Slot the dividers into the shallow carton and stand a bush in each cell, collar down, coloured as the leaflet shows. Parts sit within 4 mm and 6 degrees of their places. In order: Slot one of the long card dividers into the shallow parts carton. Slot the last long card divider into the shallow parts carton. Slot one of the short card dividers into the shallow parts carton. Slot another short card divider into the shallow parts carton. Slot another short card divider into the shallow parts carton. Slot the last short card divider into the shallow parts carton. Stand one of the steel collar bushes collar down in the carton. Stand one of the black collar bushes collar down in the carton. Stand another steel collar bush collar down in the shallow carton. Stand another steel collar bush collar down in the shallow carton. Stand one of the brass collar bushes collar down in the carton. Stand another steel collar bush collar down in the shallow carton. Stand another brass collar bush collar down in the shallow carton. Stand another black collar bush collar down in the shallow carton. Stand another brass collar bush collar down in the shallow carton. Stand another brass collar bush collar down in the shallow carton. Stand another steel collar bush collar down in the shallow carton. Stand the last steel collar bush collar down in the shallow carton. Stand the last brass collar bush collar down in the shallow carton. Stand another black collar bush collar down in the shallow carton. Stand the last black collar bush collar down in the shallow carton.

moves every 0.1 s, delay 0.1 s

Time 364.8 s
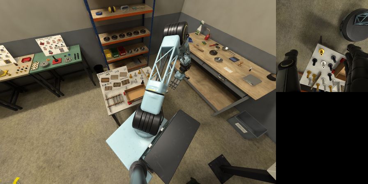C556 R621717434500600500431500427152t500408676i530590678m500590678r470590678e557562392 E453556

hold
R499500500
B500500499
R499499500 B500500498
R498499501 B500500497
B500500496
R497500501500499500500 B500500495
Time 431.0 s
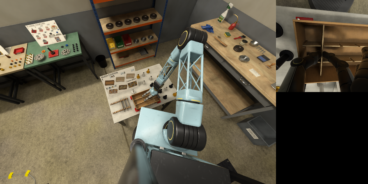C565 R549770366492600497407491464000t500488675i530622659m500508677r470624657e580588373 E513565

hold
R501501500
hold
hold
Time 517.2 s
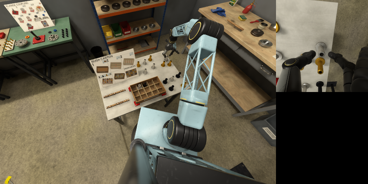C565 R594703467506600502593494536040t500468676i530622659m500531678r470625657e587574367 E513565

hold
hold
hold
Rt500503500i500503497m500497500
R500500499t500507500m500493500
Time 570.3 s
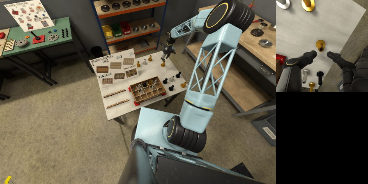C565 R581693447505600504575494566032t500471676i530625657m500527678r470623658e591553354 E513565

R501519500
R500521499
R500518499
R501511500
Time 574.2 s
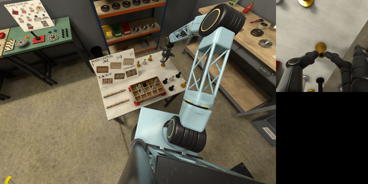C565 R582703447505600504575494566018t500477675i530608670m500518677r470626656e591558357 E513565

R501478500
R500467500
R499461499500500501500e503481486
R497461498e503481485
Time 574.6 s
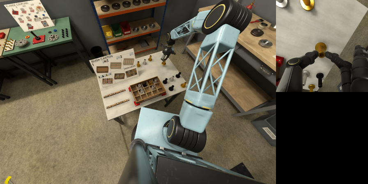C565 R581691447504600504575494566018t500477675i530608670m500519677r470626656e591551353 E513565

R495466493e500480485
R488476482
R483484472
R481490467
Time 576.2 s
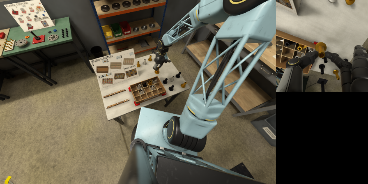C565 R552677398504600505575494566018t500477675i530608670m500519677r470626656e574519325 E513565

R480500466e487490486
R480500467e487490487
R481500467e488491486
R481500467e487492487
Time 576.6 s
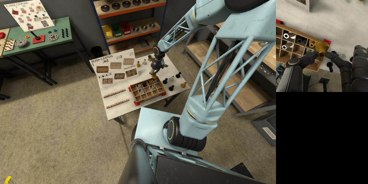C565 R543678384504600505575494566018t500477675i530608670m500519677r470626656e568515319 E513565

R481500467e487492487
R480500468e487492487
R480500468e487493487
R480502467e486494488
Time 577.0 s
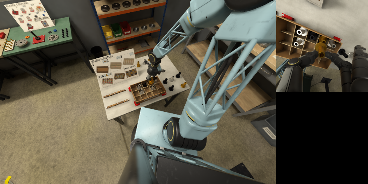C565 R535678370504600505575494566018t500477675i530608670m500519677r470626656e562511313 E513565

R482505467e486496491
R487516474e486503504
R492524485e485510517
R496523494499500500500e487512520
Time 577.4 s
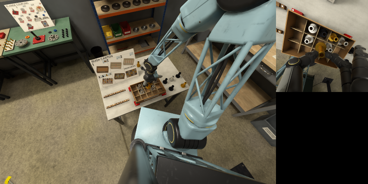C565 R529685359504600504575494566018t500477675i530608670m500519677r470626656e555512314 E513565

R498516498e491509515
R500508499e495506508
R500503500e498503503
Re499501500
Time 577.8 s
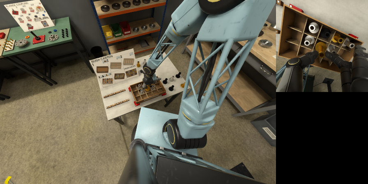C565 R528690358504600504575494566018t500477675i530608670m500519677r470626656e553514318 E513565

hold
hold
R501504499
R501510499
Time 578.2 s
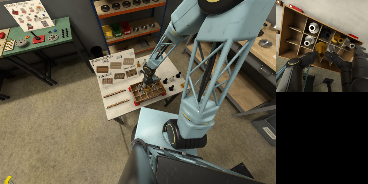C565 R528690359504600504575494566018t500477675i530608670m500519677r470626656e552515319 E513565

R500514500
R500515501
R500517500
R500518500
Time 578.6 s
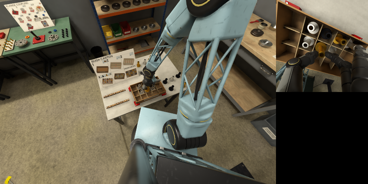C565 R528697359504600504575494566018t500477675i530608670m500519677r470626656e547519325 E513565

R500515500
R500510500
R500506499
hold
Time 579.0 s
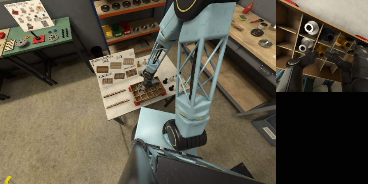C565 R528703359504600504575494566018t500477675i530608670m500519677r470626656e543522329 E513565

R500501499
hold
hold
Rt500508497i500503498m500488496r500501499
Rt500503499i500501499m500496499
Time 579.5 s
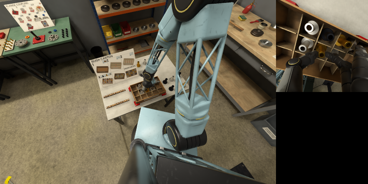C565 R528703359504600504575494566018t500477675i530609670m500519677r470626656e542522329 E513565

Rt500499500i500499500m500501500r500499500
Ri500499501
Rt500499500
R500501500t500499500i500498501m500500499r500503497
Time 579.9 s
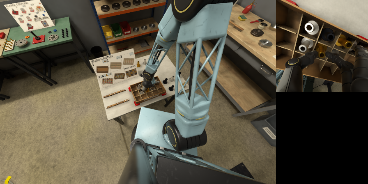C565 R528703358504600504575494566022t500476675i530609670m500521678r470621660e542522329 E513565

Rt500497500i500499501m500502500
Rt500495500m500504500
Rt500496500
Rt500498500i500506496m500503500r500504496
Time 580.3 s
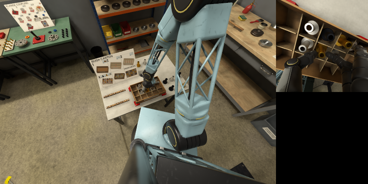C565 R528703358504600504575494566028t500472675i530608670m500524678r470621660e542523329 E513565

Ri500509493m500502500
Ri500508494
Ri500508494r500505496
Ri500509492m500501500r500503497
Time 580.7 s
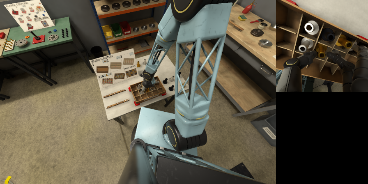C565 R528703358504600504575494566031t500472675i530617664m500526678r470621660e542523329 E513565

Rr500504496
R500498500i500505495r500501499
R500489499r500501499e511493492
R500479499e520486484
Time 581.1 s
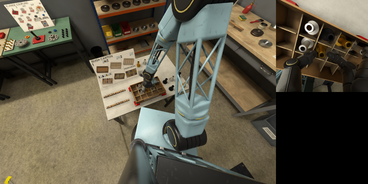C565 R528701358504600504575494566031t500472675i530624657m500526678r470625657e544521327 E513565

R504471500501498501500e526482477
R507469503502496502500i500501500e530480474
R515474507504493504500e532484477
R522483511505490506500e532488482
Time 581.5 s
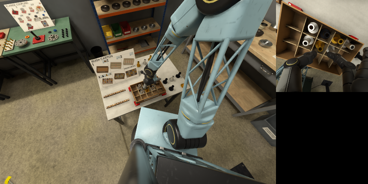C565 R531689360501600508571493570031t500472675i530625656m500526678r470625657e555513317 E513565

R524490512504490506500e531494489
R523494512504492505500e530498494
R521495512503493504500e531499496
R521496511503494504500e532501498
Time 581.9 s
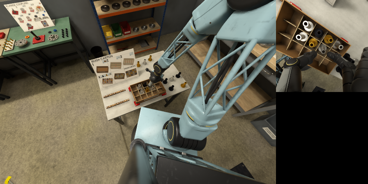C565 R541685365493599514562494578031t500472675i530625657m500526678r470625657e568512313 E513565

R522497511503494504500e534503499
R522498512502494504500e536505499
R522498512502495504500e537506498
R522499512502495504500e538508497
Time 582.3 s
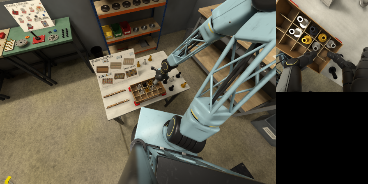C565 R550684370486598516555494583031t500472675i530625657m500526678r470625657e583513312 E513565

R523500512503494504500e540509497
R523501512503494505500e541511497
R525501514502494505500
R526503514502494505500
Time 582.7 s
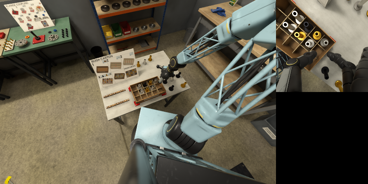C565 R560684376478596518547495588031t500472675i530625657m500526678r470625657e600518311 E513565

R528504515503493505500e549520495
R531506515503492506500e553525494
R534508517503490508500e557531493
R533511517503489509500e558536494
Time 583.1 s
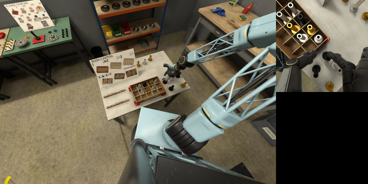C565 R573687382468593518536495593031t500472675i530625657m500526678r470625657e622528308 E513565

R526514515503489509500
R517513510502491507500
R509511506501495504500
R503506502501498502500
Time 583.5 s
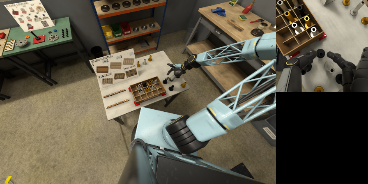C565 R580692387456589515524495597031t500472675i530625657m500526678r470625657e640543307 E513565

R500503500
R501502500
hold
hold
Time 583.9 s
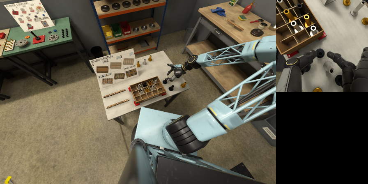C565 R581693387456588516524495597031t500472675i530625657m500526678r470625657e642544307 E513565

hold
R500506499t500498500m500502500
R501513499t500496500m500504500
R501519498
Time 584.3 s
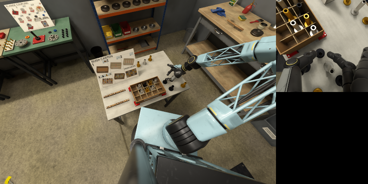C565 R581696387456588516524495597034t500470675i530625657m500528678r470625657e643546308 E513565

R502521497
R501517497
R501510498
R500504499
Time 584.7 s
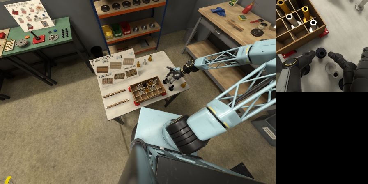C565 R581703386455588516524495597039t500468675i530625657m500530678r470625657e644551311 E513565

R499502500
hold
R500500500
hold
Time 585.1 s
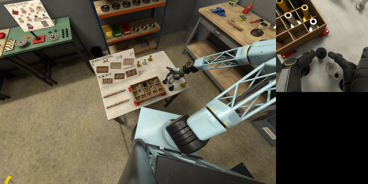C565 R581703386456588516524495597039t500468675i530625657m500530678r470625657e644551312 E513565

hold
R500500501t500501500m500499500
R500500502t500504500m500496500
Rt500508500m500492500
Rm500494500
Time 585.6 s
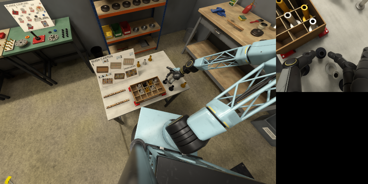C565 R581703386456588516524495597033t500471675i530625657m500527678r470625657e644551312 E513565

R500500500t500504499i500499501m500493498r500498502
Rt500500501i500499500m500500501r500501500
Rt500502501m500498501
Rt500504501m500498501
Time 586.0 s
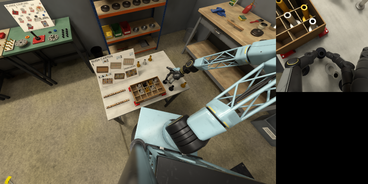C565 R581704386456588516524495597026t500474676i530621660m500523678r470625656e644551312 E513565

Rt500503499i500503497m500496499r500499501
Rt500510496i500502498m500485494r500497503
Rt500510496i500498502m500484494r500493506
Rt500511496i500494505m500484494r500491508
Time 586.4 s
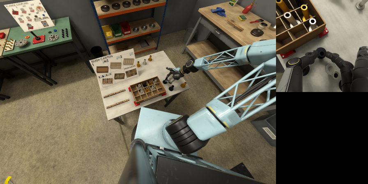C565 R581704386456588516524495597019t500477675i530618663m500519677r470622660e644551312 E513565

Rt500511496i500504497m500483493r500504496
Ri500504497r500504496
Rr500504497
Ri500504497r500504496
